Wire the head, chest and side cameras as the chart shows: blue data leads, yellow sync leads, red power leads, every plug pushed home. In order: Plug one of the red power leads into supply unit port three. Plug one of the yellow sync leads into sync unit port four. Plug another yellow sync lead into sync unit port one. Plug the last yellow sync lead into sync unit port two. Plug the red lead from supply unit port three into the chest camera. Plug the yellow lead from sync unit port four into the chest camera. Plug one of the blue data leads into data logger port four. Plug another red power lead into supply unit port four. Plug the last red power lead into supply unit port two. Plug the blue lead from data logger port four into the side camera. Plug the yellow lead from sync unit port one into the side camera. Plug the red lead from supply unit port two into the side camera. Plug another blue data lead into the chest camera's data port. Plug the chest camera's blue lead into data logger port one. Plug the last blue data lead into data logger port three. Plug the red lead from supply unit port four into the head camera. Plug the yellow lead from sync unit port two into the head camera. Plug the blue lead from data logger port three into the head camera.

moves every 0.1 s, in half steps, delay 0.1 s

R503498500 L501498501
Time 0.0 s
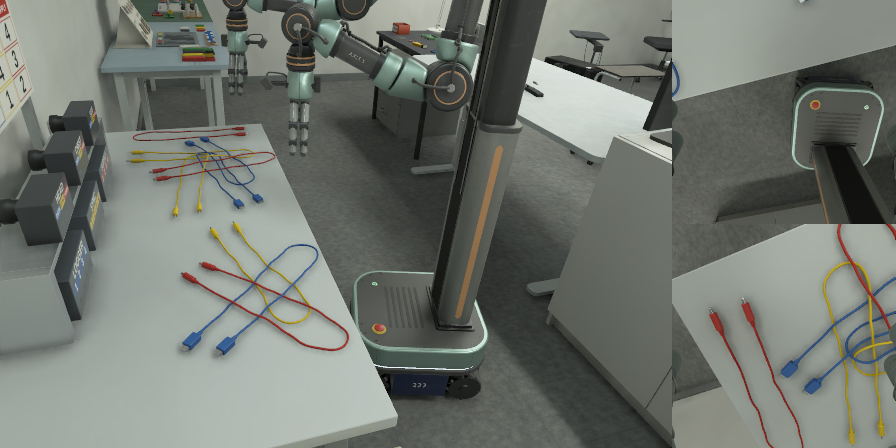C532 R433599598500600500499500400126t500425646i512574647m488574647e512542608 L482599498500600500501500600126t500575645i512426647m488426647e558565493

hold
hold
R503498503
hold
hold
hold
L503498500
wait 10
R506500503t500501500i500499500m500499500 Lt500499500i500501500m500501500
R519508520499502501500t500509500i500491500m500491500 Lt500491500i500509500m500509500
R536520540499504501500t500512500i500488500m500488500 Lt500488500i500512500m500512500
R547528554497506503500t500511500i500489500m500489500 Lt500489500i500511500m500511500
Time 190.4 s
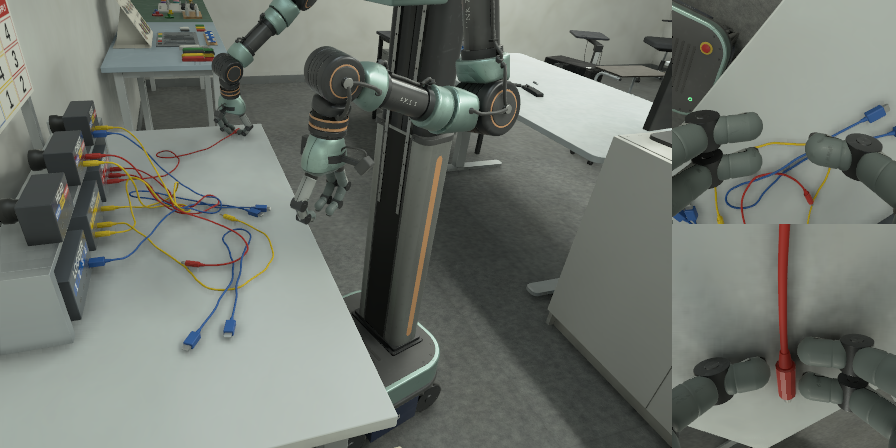C532 R422645616499596529407488536016t500483629i512516630m488516630e475536627 L494603419493600496445492417024t500521629i512480631m488480630e567564456

Rt500499501
hold
R501500501
Rt500499501
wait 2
R501502504t500504500i500496500m500495500
R503504506
Ri500496500
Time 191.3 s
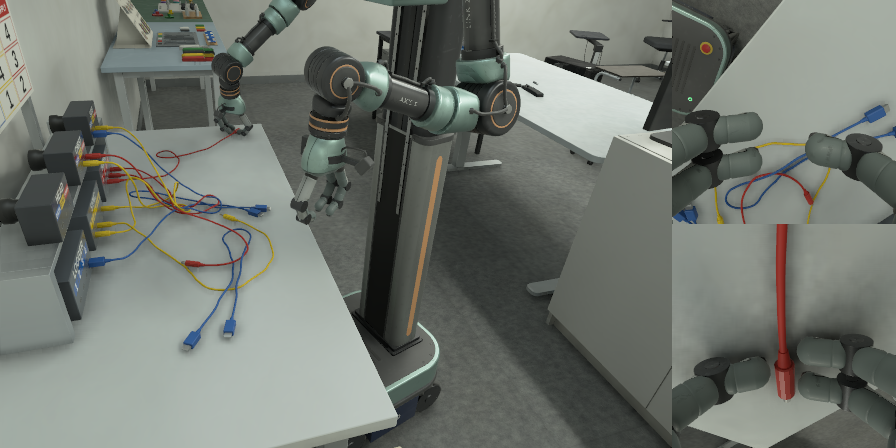C532 R422645617499596529407488536009t500486629i512513630m488512630e475536627 L494603419493600496445493417024t500521629i512480631m488480630e567564456

R503502503t500503501i500496501m500495500
Rt500503501i500496501m500495500
Rt500498501i500496501m500501500
Rt500499500i500501500m500499499
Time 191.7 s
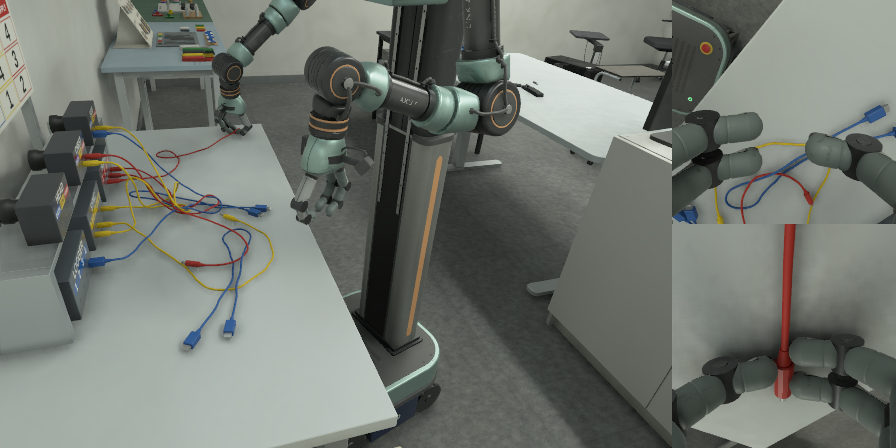C532 R422645617499596529407488536006t500488630i512511630m488510631e475536628 L494603419493600496445493417024t500521629i512480631m488480630e567564456

Rt500506496i500495497m500493496
Rt500514492i500490495m500488494
R501494501t500518488i500486492m500484490
R500472503i500487493
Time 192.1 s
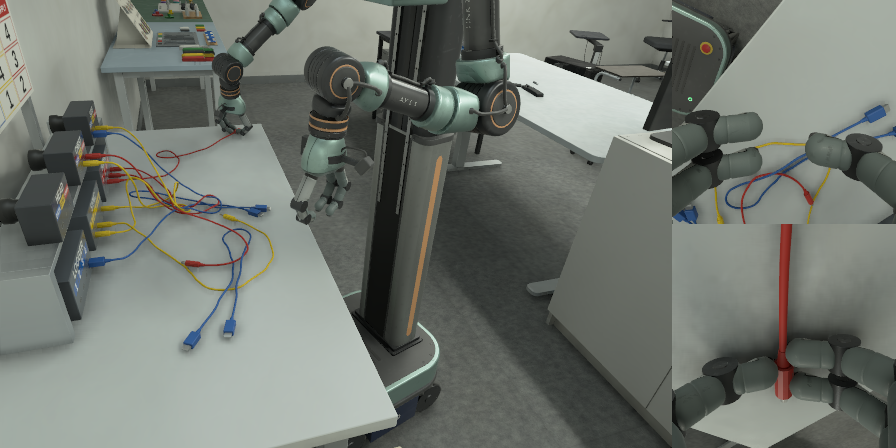C532 R422645617499596529408488536004t500488629i512508629m488511631e475536628 L494603419493600496445493417024t500521629i512480631m488480630e567564456

R499452501t500517488m500484490
R500442500t500514491i500491495m500486493
R500440497500498500500t500513492i500491496m500487494
R496438493500496500500m500487493
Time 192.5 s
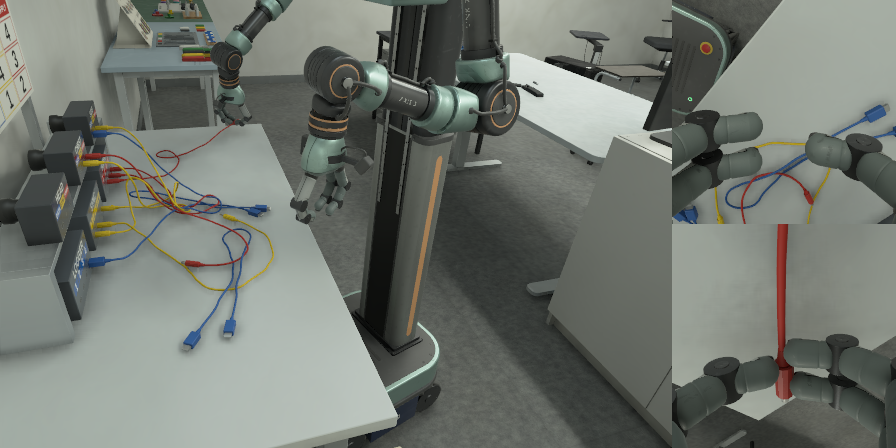C532 R422633617498596529407488535004t500488630i512508630m488510631e468522635 L494603419493600496445492417024t500521629i512480631m488480630e567564456

R489442477500486500500i500491495m500486493
R477440450501464501500t500514491
R464440423501444501500
R455442405501430504500
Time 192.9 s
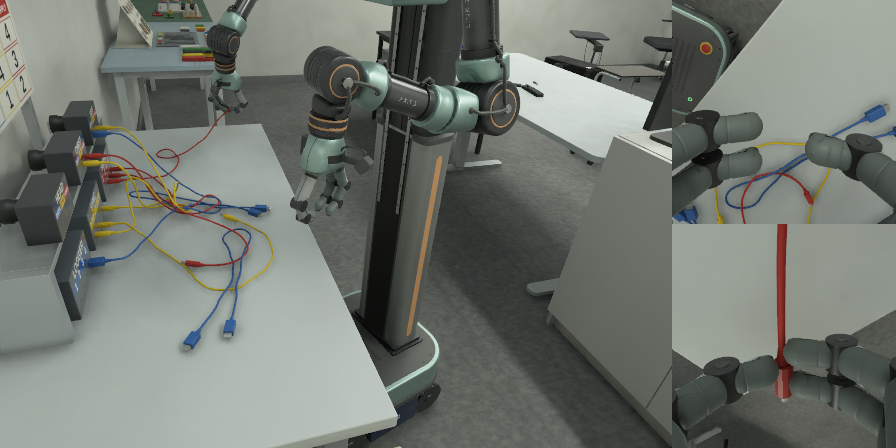C532 R417622608491596528402487512004t500488630i512508630m488510632e456510637 L494603419493600496445492417024t500521629i512480631m488480630e567564456

R453450403501428504500t500516489i500489494m500485491
R458458407501432504500t500514491i500490495m500486492
R460466416500438503500t500516489i500489494m500485491
R463474424499444504500t500514490i500490494m500486492
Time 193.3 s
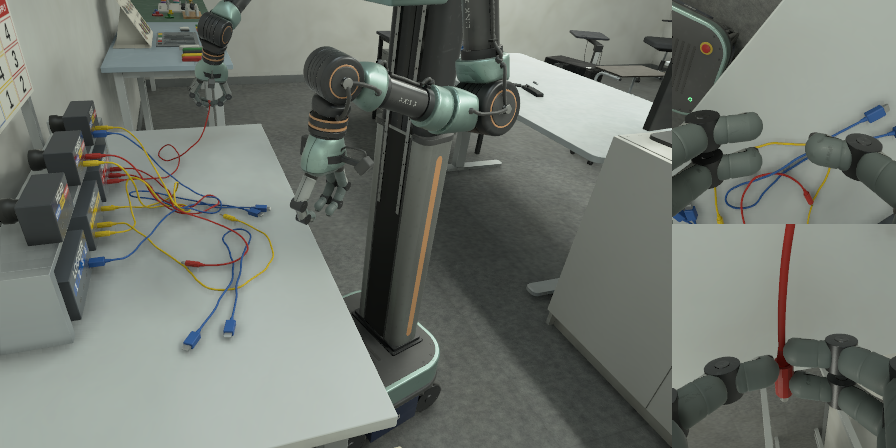C532 R406613586475595519410484460003t500488630i512508630m488510632e459519634 L494603419493600496445493417024t500521629i512480631m488480630e567564456

R464476429499444504500
R469480430499446504500
R470482432499448501500
R473484435499450501500
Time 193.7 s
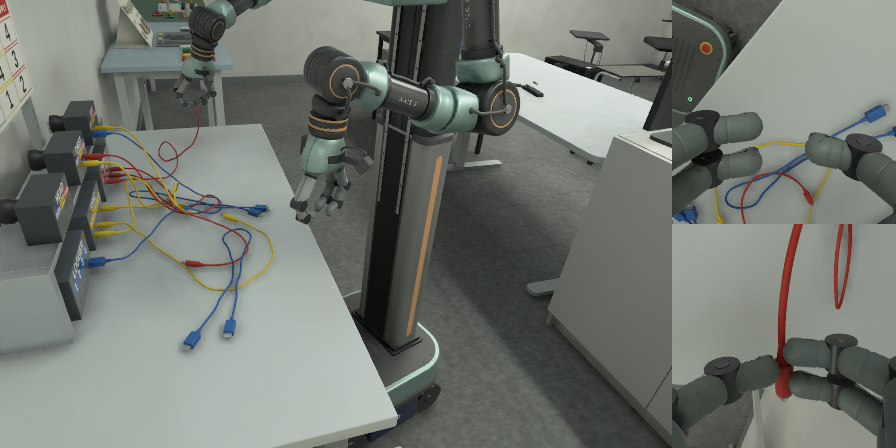C532 R399609573469595508428482433003t500488630i512508630m488510632e462529629 L494603419493600496445493417024t500521629i512480631m488480630e567564456

R473484435497450503500
R470488437497450503500
R470490440497452503500
R471490439497452503500
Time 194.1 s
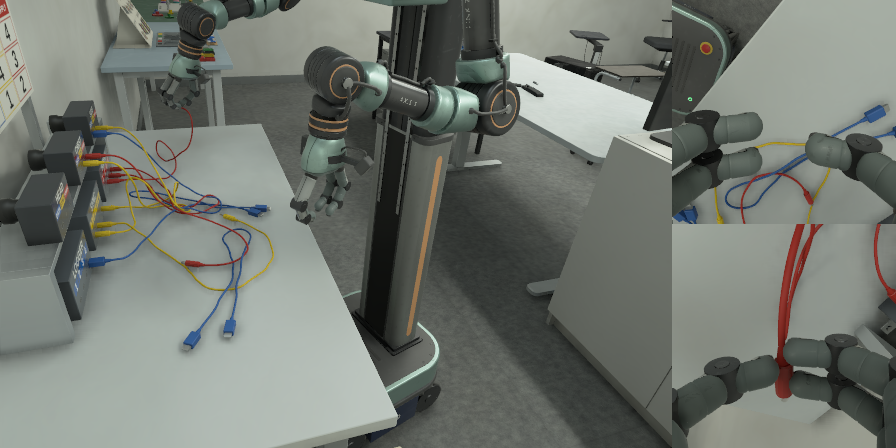C532 R393607559467594495457480412004t500488630i512508630m488510632e463539622 L494603419493600496445492417024t500521629i512480631m488480630e567564456

R473490440497454503500
R473494440499454501500
R473498440499452501500
R473498440497452503500
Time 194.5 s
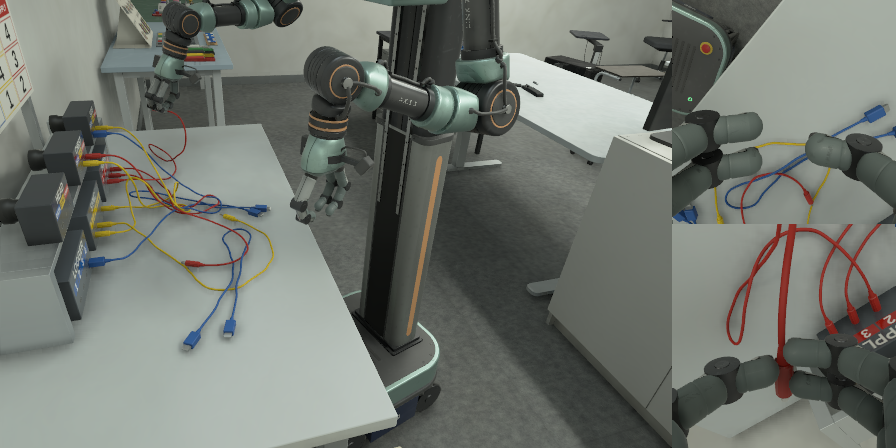C532 R387606546470594483489479403004t500488630i512508630m488510632e461548612 L494603419493600496445492417024t500521629i512480631m488480630e567564456

R471496442497452503500
R470496440497452500500
R466498441497456500500
R454502447499464501500
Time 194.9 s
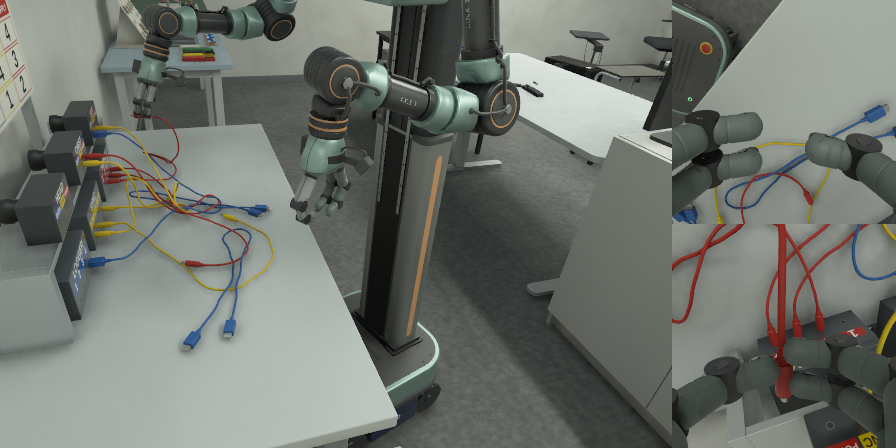C532 R380606533477593472521477405004t500488630i512508630m488510632e456555598 L494603419493600496445492417024t500521629i512480631m488480630e567564456

R448506455499474501500
R448506467t500515490m500485492
R461504482500496500500t500517488i500488493m500484490
R479500495
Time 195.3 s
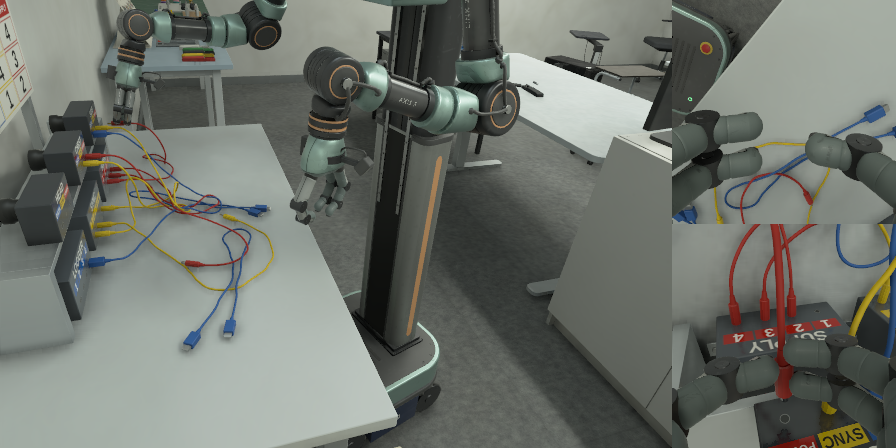C532 R369608526481593469533476409003t500488630i512508630m488510632e449556586 L494603419493600496445493417024t500521629i512480631m488480630e567564456

Rt500515489i500489493m500485491
Rt500515490i500490494m500486492
R503498500
R500496497
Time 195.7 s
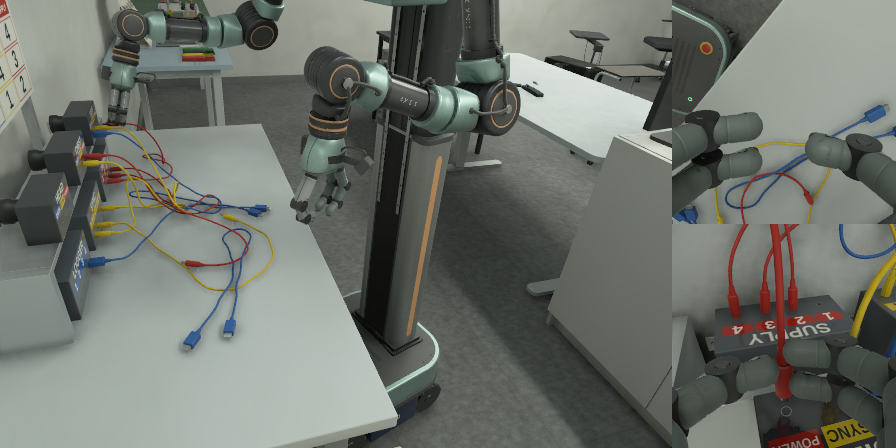C532 R369608526481593469533476409003t500488630i512508630m488510632e448556585 L494603419493600496445492417024t500521629i512480631m488480630e567564456

R494492497501504496500
R490488496501506496500
R487490496
R489494497
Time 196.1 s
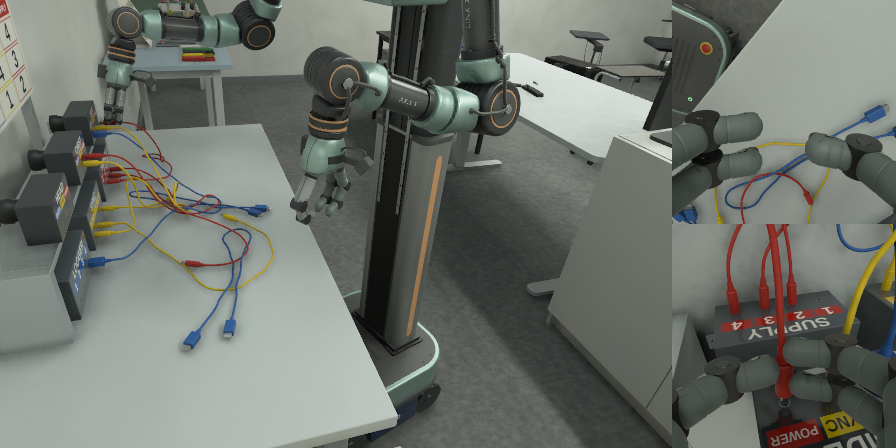C532 R367606525482594470530476408003t500488630i512508630m488510632e446556583 L494603419493600496445493417024t500521629i512480631m488480630e567564456

R489498500
R489496500500500500500t500515489i500489493m500485491
R487494498t500517487i500488492m500483490
R483494497t500519486i500486492m500482489
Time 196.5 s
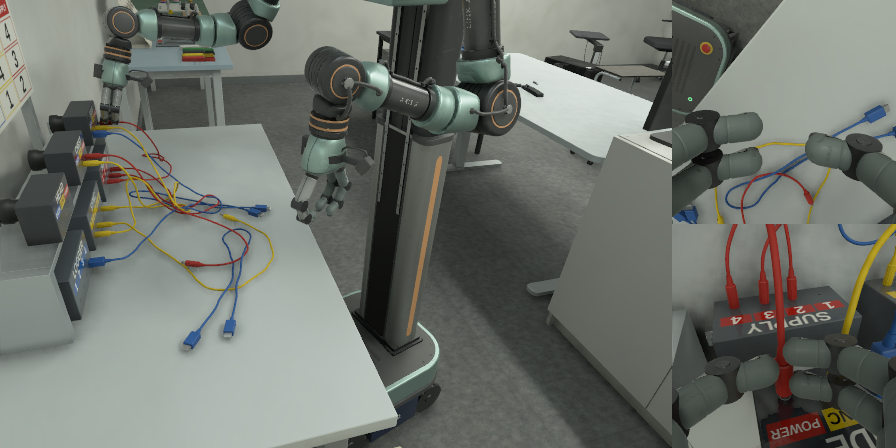C532 R365606525483594470530476408003t500488631i512508630m488510632e444555581 L494603419493600496445492417024t500521629i512480631m488480630e567564456

R480494497t500520485i500486491m500481488
R479492495
hold
hold
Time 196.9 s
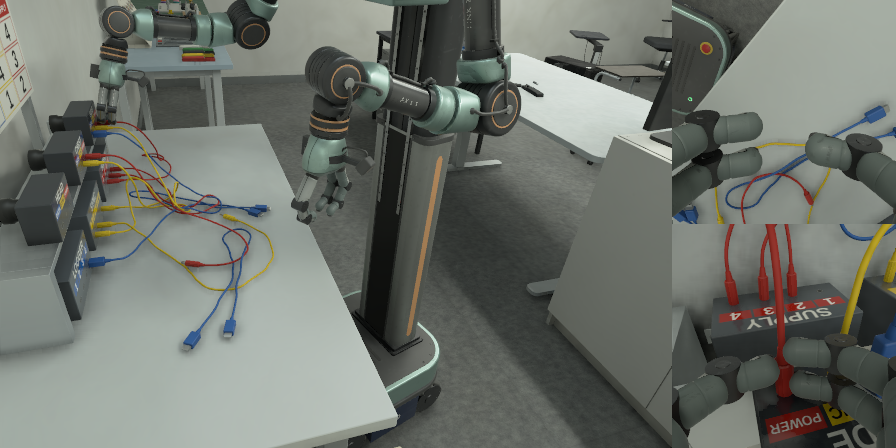C532 R364606525483594470530476408003t500489631i512508630m488510632e443555580 L494603419493600496445492417024t500521629i512480631m488480630e567564456

R494492500t500518486i500487492m500482489
R500492503t500510492i500495495m500491493
R503492503t500497497i500506499m500503497
Rt500491499i500512500m500509498
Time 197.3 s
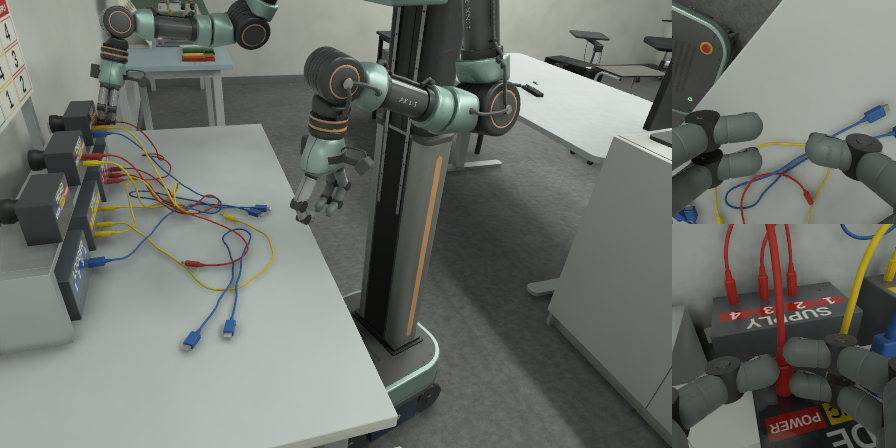C532 R364606525483594470530476408004t500488630i512509630m488511632e444555581 L494603419493600496445493417024t500521629i512480631m488480630e567564456

Rt500489500i500513501m500510499
Rt500492501i500509501
Rt500497500i500503500m500504500
Rm500501500
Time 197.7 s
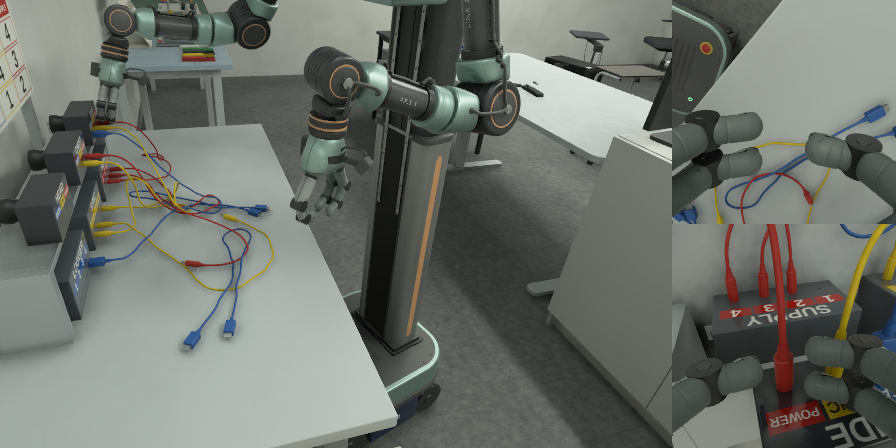C532 R364605525482594470530476408024t500479629i512520630m488520631e444555581 L494603419493600496445493417024t500521629i512480631m488480630e567564456

R508492503 L503500500500490500500
R521476507 L506502503500472500500
R541466513 L510504504503452500500
R561462517503498500500 L514504506503440500500
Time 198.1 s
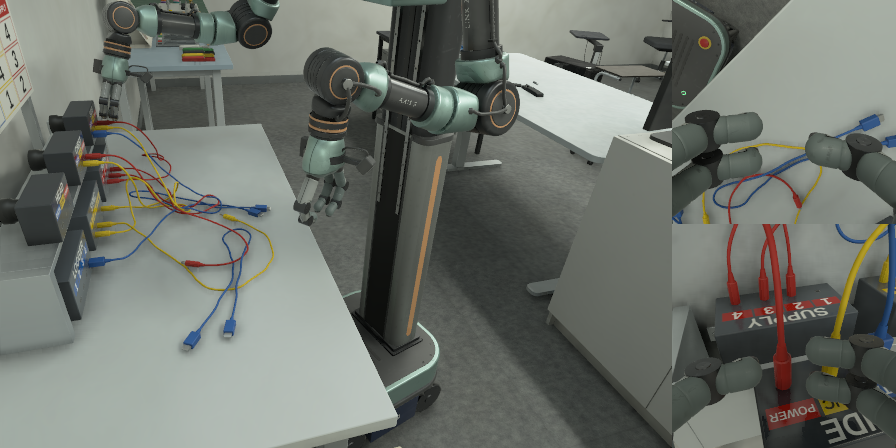C532 R368602526482594470530476408024t500479629i512520630m488520631e446555586 L495604420494600495462493408024t500521629i512480631m488480630e567564457

R586472520509494497500 L515504504503434500500
R609488520514490495500 L514506506501430501500
R623506518518488493500 L513506504501430501500
R627518511520488492500 L511506503501432501500
